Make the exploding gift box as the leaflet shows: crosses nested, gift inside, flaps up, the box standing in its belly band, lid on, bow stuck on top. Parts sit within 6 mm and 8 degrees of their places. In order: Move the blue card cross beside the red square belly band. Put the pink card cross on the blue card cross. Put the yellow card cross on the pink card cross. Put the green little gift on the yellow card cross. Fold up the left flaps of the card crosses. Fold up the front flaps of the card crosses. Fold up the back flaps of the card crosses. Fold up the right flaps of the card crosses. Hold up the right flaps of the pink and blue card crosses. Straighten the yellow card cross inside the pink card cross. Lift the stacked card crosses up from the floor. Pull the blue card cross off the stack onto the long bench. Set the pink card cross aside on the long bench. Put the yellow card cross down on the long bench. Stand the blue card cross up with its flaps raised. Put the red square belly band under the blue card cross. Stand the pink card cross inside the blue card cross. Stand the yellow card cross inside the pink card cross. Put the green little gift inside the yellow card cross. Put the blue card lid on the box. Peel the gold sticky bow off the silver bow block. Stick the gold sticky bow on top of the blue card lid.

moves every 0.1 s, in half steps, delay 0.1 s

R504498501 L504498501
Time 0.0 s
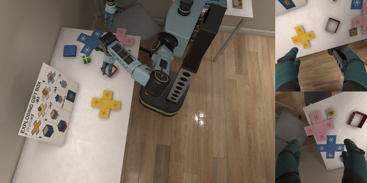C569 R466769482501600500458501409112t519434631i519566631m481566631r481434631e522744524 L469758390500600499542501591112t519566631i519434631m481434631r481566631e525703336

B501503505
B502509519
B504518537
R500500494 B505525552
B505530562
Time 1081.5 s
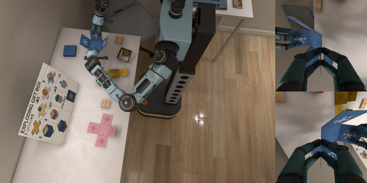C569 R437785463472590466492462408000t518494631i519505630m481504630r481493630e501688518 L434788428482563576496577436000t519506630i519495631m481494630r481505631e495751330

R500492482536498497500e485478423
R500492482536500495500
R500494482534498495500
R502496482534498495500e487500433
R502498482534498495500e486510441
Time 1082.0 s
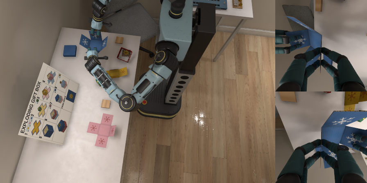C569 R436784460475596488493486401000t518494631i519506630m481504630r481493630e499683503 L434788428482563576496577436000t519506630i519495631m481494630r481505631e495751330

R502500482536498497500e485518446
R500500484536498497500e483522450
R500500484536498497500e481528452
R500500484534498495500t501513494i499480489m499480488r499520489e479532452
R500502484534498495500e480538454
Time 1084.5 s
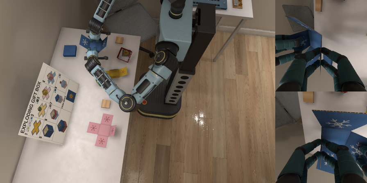C569 R436784454479593529496529404000t519495631i519506630m481504630r481493630e492694488 L434788427482563576496577436000t519506630i519494631m481494630r481505631e495751330

R503496522462502505500
R505496520462502503500
R505498522462502503500
R505498522462502503500
R505500522460502505500
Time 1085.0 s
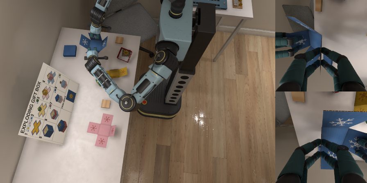C569 R436783458476597505494503400000t519495631i519506630m481504630r481493630e494692505 L434788428482563576496577436000t519506630i519494631m481494630r481505631e495751330

R505500522460502505500
R505502522462502505500t499513493i500480488m500481489
R505504522462502503500
R505504520462502503500
R504506518466502505500
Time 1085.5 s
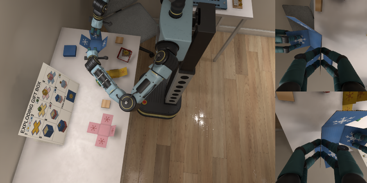C569 R436784461473594479493476403000t519495631i519506630m481504630r481493630e499695521 L434788428482563576496577436000t519506630i519495631m481494630r481505631e495751330

R504504516470502504500
R506504511476502503500
R505502507482502502500
hold
hold
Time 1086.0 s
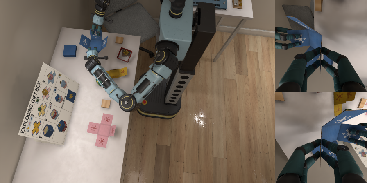C569 R437785464471587460492457410000t519494631i519505630m481504630r481493630e503702532 L434788428482563576496577436000t519506630i519495631m481494630r481505631e495751330

Lt499489495i500524485
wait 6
Rt500507497i500490495m500490495r500511495
Rt500501500i500501500m500499500r500499500
Rt500498500i500502500m500502500r500498500
Rt500496500i500504500m500504500r500496500
Rt500489500i500510500m500511500r500490500
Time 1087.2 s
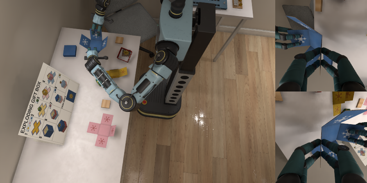C569 R437785464470586459492455411000t519493631i519508631m481506631r481491631e503703533 L434788428482563576496577436000t519506631i519495631m481494630r481505631e495751330

Rt500480499i500518500m500520500r500482500
R504500499t500485500i500515500m500517500r500486500
Rm500510500
Ri500504500m500504500r500497500
hold
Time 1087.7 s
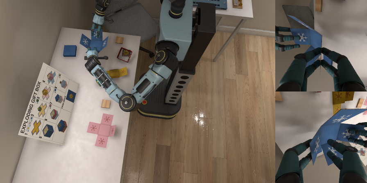C569 R437785464470586459492455411033t519475631i519524631m481524631r481475631e503703533 L434788428482563576496577436000t519506631i519495631m481493630r481504631e495751330

R502498500
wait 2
R507490505
R510478513
R517462522
R520450526 Lt500488494m500518491
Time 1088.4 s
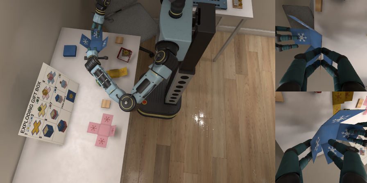C569 R437783465470586459492455411035t519474631i519525631m481525631r481475631e504702534 L434788428482563576496577436000t519506631i519495631m481493630r481504631e495751330

R522446527
R519450524
R515460518
R510472513
R507484507
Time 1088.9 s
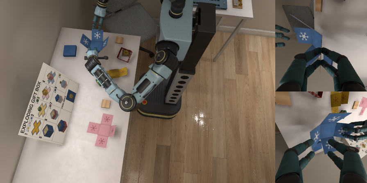C569 R441774470470586459492455411035t519474631i519525631m481525631r481475631e511699539 L434788428482563576496577436000t519506631i519495631m481493630r481504631e495751330

hold
hold
hold
R510498499502494500500t500494500i500507500m500506500r500494500 L501498494
R518500498504488499500t500482500i500519500m500518500r500482500 L502498488
R530502496508478501500t500471500i500529500m500529500r500471500 L501500478502500500500
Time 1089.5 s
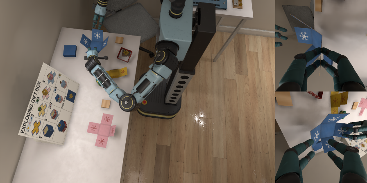C569 R441772471470586459493455411037t519473631i519526631m481526631r481474631e512698540 L434788428482563576496577436000t519506631i519495631m481493630r481504631e495751330

R538502495512472502500t500473500i500531500m500531500r500469500 L502500471
R544502494514466502500t500481499 L502502467504500499500
R547500492514464502500 L501502466504500501500
R550502493516464502500 L499502466
R550502493516464502500 L499502466504500501500
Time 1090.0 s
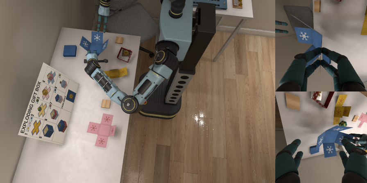C569 R449773470477589461511462408105t519440631i519561631m481560632r481440631e514698541 L434789422482561577496578437000t519506631i519495631m481493631r481504631e498750327

R550502493516466500500t500499500 L499502466504500499500m499519490
R548502494516466500500 L500504468504500499500
R548504494514464500500 L500502468504500499500
R548504494514464502500 L499502466
R549510491514464502500 L501502466504500499500
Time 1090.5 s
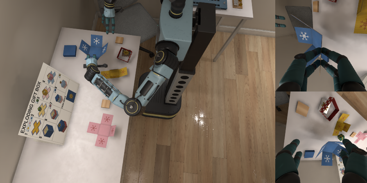C569 R458773468485593467534473410108t519438631i519562631m481562631r481438631e514697541 L433789415482559579496579439000t519506631i519495631m481493631r481504631e502750324

R546514486516464502500 L501502466
R545526478516464502500 L501502466504500499500
R542538470516464500500 L501502466e512490486
R543546462514466500500e462494457 L499504466504500501500
R543548460514466502500 L499504466
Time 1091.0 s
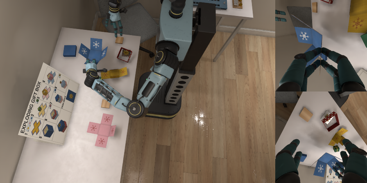C569 R467777465492596474557483419108t519438631i519562631m481562631r481438631e511696538 L433790408482557580497581441000t519506631i519495631m481493631r481504631e505749321

R547550459514466502500 L499504466504500501500
R547550459514464502500 L501502466
R547550459514464502500 L502504467504500499500
R545550460514464502500 L502502467
R543552460514464502500 L501504466504498499500
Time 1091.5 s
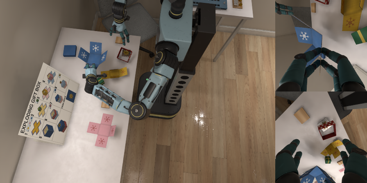C569 R476788456496598483575492435108t519438631i519562631m481562631r481438631e503695527 L433791401482555581496582443000t519506631i519495631m481493631r481504631e508748319

R539554460514466502500 L501504466
R529556464514468502500 L500502470
R518554469512472502500 L500500474502500500500
R509546479508478501500 L500500482
R504536487506484501500 L500498488
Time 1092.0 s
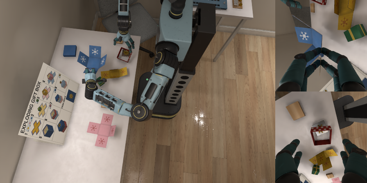C569 R483799448498600493589499454108t519438631i519562631m481562631r481438631e494699513 L432792394481554582497583445000t519506631i519495631m481493631r481504631e510747317

R503522495 Li499523486m499520489r499478486
R502510500
hold
hold
hold
L502500502
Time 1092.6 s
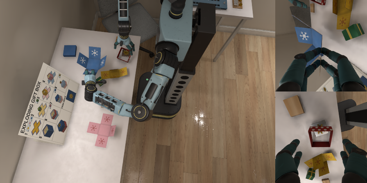C569 R483804446498600496592500460108t519438631i519562631m481562631r481438631e491702508 L432792392481553583497584445000t519506631i519495631m481493631r481504631e510746317

hold
R501500504 L503500504
L503500504
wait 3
R504508499
R504520499
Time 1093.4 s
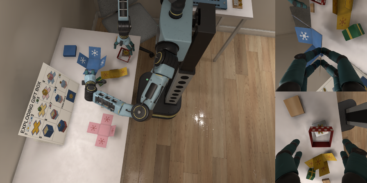C569 R483804447498600496592500460108t519438631i519562631m481562631r481438631e492702509 L432792392481553583497584446000t519506631i519495631m481493631r481504631e510747317

R502538500
R500550502
R502558502
R504560501
R504556501e490556499
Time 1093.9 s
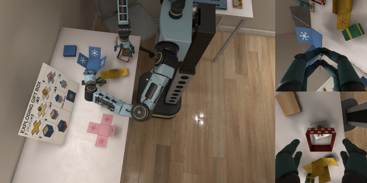C569 R483813446498600496592500460108t519438631i519562631m481562631r481438631e490707506 L432792392481553583497584445000t519506631i519495631m481493631r481504631e510747317

R504550499e493562507
R504540499e496558515
R502528500
R502516500e499526508 Lt500487494i499523487m499520489r499478487
hold
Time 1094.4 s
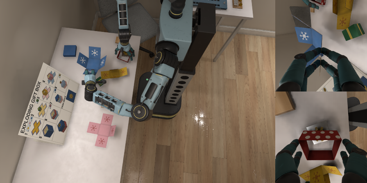C569 R483822446498600496592500460108t519438631i519562631m481562631r481438631e488717507 L432792393481553583497584445000t519506631i519495631m481493631r481504631e510746317

hold
hold
hold
Rt500506500i500495500m500496500r500505500 Lt500487493i499523486m499520488r499478487
hold
Rt500505500i500495500m500496500
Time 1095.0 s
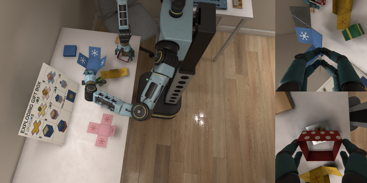C569 R483823446498600496592500460103t519441631i519560631m481560631r481441631e488719507 L432792392481553583497584445000t519506631i519495631m481493630r481504631e510746317

Rt500505500i500495500m500496500r500504500
Rt500505500i500495500m500496500r500504500
R502500502t500505500i500495500m500496500r500504500
Rt500505500i500495500m500496500r500504500 Li499523486m499520488r499479487
Rt500505500i500495500m500496500r500504500 Li499523486m499520488r499479487
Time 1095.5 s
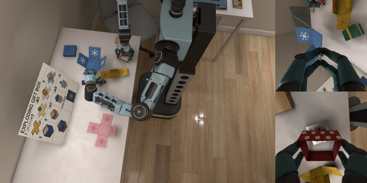C569 R483823446498600496592500460088t519449631i519553631m481554631r481447631e488719507 L432792392481553583497584445000t519506630i519495631m481493630r481504631e510746317

Rt500505500i500495500m500496500r500504500 Li499523486m499520488r499479487
Rt500506500i500495500m500496500r500504500 Li499523486m499520488r499479487
Rt500501500i500501500m500496500r500505500 Li499523486m499520488r499479487
Rm500496500 Li499523486m499520488r499479487
Rt500502500i500497500m500499500r500501500 Li499523486m499520489r499479487
Rt500506501i500490501m500494501r500506501 Li499523486m499520489r499479487
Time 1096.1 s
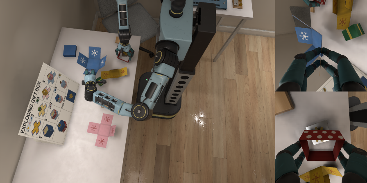C569 R483823446498600496592500460081t519453631i519550631m481550631r481452631e488719507 L432792392481553583497584445000t519506630i519495631m481493630r481504631e510746317

Rt500510501i500485501m500488501r500511501 Lt501487493i499523486m499520488r499479487
Rt500510500m500487500r500513500 Li499523486m499520488r499479487
Rm500488500r500512500 Li499523486m499520488r499479487
R502492502i500486500 Li499523486m499520489r499479487e500510498
R502478502 Li499523486m499520489r499479487
R500460502 Li499523486m499520489r499479487
R492446501498498500500 Li499523487m499520489r499479488
R474450504494494501500 Li499523487m499520489r499479488
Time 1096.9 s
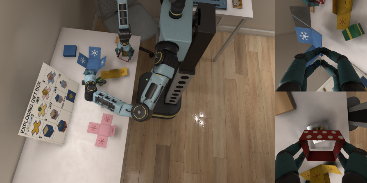C569 R483820446498600496592501460079t519454631i519549631m481549631r481453631e489718509 L432792392481553583497584445000t519506630i519495631m481493630r481504631e510747317

R452466505488486504500 Li499523486m499520489r499479488
R430486507484480504500
R418498509481476507500
R411504512479476507500
R409508514479476507500
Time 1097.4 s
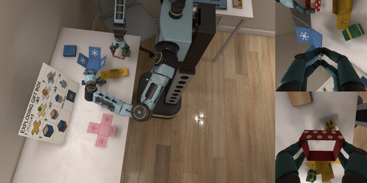C569 R473814446497599488595499469079t519454631i519549631m481549631r481453631e490716515 L432792392481553583497584445000t519506630i519495631m481493630r481504631e510747317

R407510513479476507500
R407514513479476507500
R409518512481478507500
R413524512485482506500
R421528511489488506500
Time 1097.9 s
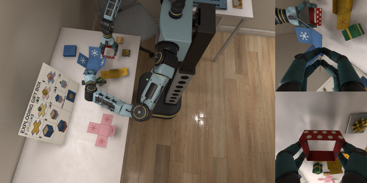C569 R453816448497596473599499486079t519454631i519549631m481549631r481453631e492725519 L432792392481553583497584445000t519506630i519495631m481493630r481504631e510747317

R431532509
R445530508
R461526507
R476518505
hold
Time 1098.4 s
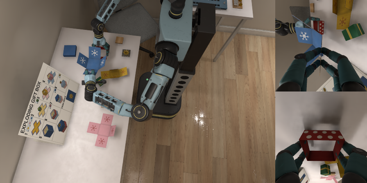C569 R439822450497595468600500492079t519454631i519549631m481549631r481453631e491734514 L432792392481553583497584445000t519506630i519495631m481493630r481504631e510747317

hold
R502500500
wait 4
R502500502
R502502502
R500504500
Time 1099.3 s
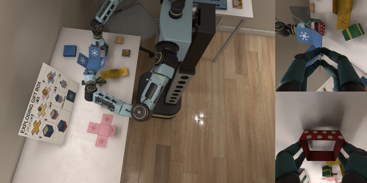C569 R438823450496595468600501492079t519454631i519549631m481549631r481453631e491735513 L432792392481553583497584445000t519506630i519495631m481493630r481504631e510747317

R500506500
hold
R502504502
R503504504
R503506504
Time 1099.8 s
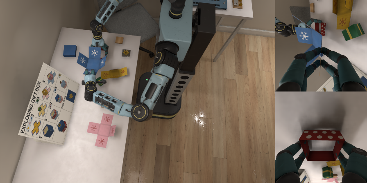C569 R437824450496595468600501492079t519454631i519549631m481549631r481453631e491736512 L432792392481553583497584445000t519506630i519495631m481493630r481504631e510747317

hold
R502504502
hold
R502502502
hold
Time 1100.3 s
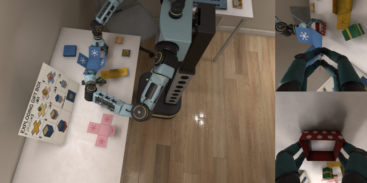C569 R437826450496595468600501492079t519454631i519549631m481549631r481453631e491737512 L432792392481553583497584445000t519506630i519495631m481493630r481504631e510747317

hold
Rt500507500i500489501m500491501r500508500
Rt500502500i500496500m500497500r500503500
Rt500499500i500501500m500501500r500499500
Rt500497500i500503500m500503500r500497500
Rt500495500i500505500m500505500r500495500
Rt500481500i500517500m500517500r500483500
Rt500484500i500512500m500513500r500486500
Rt500490500
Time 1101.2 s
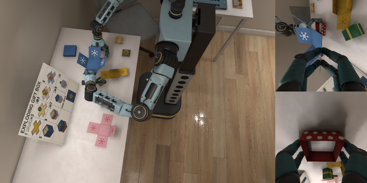C569 R437826450496595468600501492104t519440631i519561631m481560632r481442632e491737512 L432792392481553583497584445000t519506630i519495631m481493630r481504631e510747317

Ri500501500
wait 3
R504494516
R506488531
R508484557
R511484577
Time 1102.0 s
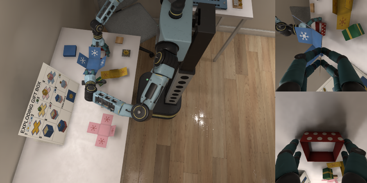C569 R437825452496595468600501491112t519435631i519564631m481564631r481436631e491736513 L432792392481553583497584446000t519506630i519495631m481493630r481504631e510747317

R512486591e522480560
R513486595
R513486595
R513486593
R514490585
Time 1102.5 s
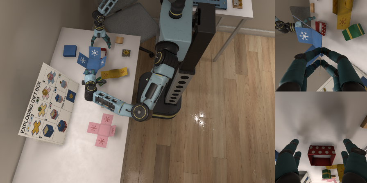C569 R439822469496595468600502491112t519435631i519564631m481564631r481436631e496732526 L432792393481553583497584446000t519506630i519495631m481493630r481504631e510747317

R512492575
R510494559
R508496543
R505496525
hold
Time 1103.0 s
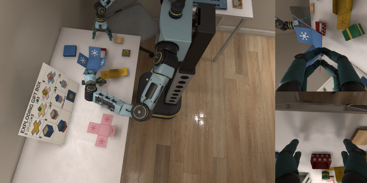C569 R441821483496595468600501492112t519435631i519564631m481564631r481436631e502731534 L432792393481553583497584445000t519506630i519495631m481493630r481504631e510747317

hold
hold
L503500510
L505504522
L508508541
L508512555
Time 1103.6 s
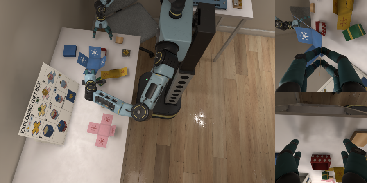C569 R441821485496595468600501492112t519435631i519564631m481564631r481436631e503731535 L432792394481553583497584445000t519506630i519495631m481493630r481504631e510747317

R502500502 L509514563
L511516567
L511514567
L513514567
L511514567
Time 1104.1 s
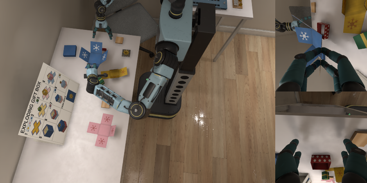C569 R441821485496595468600501492112t519435631i519564631m481564631r481436631e503731535 L433796406481553583497584445000t519506630i519495631m481493630r481504631e507751321

L511516565t499487494r500480489e477518527
L509518563
L508522559
L510530555
L507538550
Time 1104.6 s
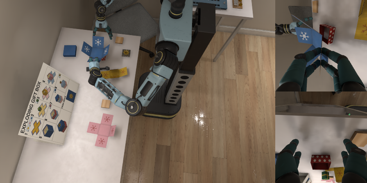C569 R441821485496595468600501492112t519435631i519564631m481564631r481436631e503731535 L435799419482553583497584445000t519506631i519495631m481493630r481504631e503756326

L508548543
L505550540
L504550530
L505546522
L504536512
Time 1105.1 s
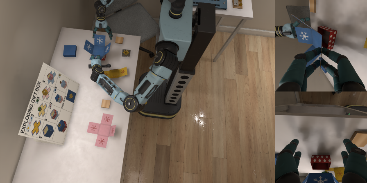C569 R441821485496595468600501492112t519435631i519564631m481564631r481436631e503731535 L436809428482553583497584446000t519506631i519495631m481493630r481504631e501761333

L505528503
hold
hold
hold
L502500500
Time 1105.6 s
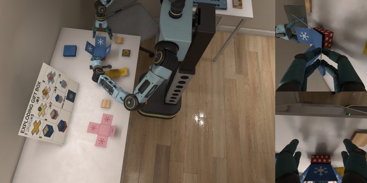C569 R441821485496595468600501492112t519435631i519564631m481564631r481436631e503731535 L436814430481553583497584446000t519506631i519495631m481493630r481504631e501764336

hold
hold
hold
hold
L502496498
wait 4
L502500498502500500500
L504502497
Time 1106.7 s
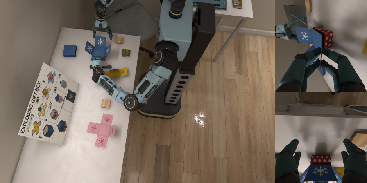C569 R441821485496595468600501492112t519435631i519564631m481564631r481436631e503731535 L436814429481553583497584445000t519506631i519495631m481493630r481504631e501764335

L503504495
L503504495502498500500
L503504495
L504504497504498499500t500486493
hold
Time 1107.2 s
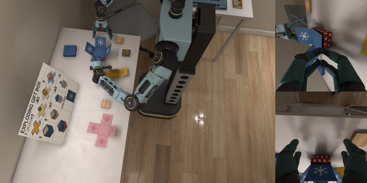C569 R441821485496595468600501492112t519435631i519564631m481564631r481436631e503731535 L436815429481552583497584447000t519506631i519495631m481493630r481504631e502765335

hold
hold
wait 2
L502500500498500500500
hold
L502502500
